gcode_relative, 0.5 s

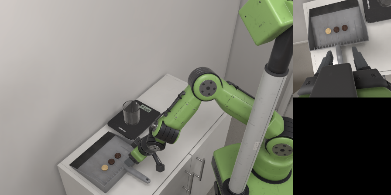R 156 480 114, 35 35 -87, 71 -71 0, 58. Camera -602 514 1128, 73 -8 -68, -11 -99 0

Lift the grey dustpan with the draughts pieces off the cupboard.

G91 G1 X-9.9 Y5.4 Z-23.4 A-0.9 B0.3 C-0.4 S58.0
